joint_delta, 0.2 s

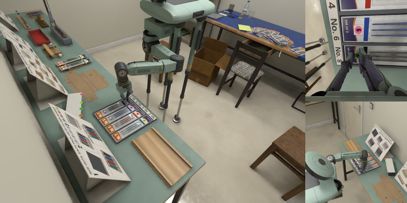R joints -83 98 84 103 -101 -98 69, 629 255 25, -9 -1 -100, 100 1 -9, 15. Torso joints 620. Base. Camera 1064 1004 851, -48 -53 -70, -78 62 6

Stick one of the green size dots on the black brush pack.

R499502496500498497499500 B500500500
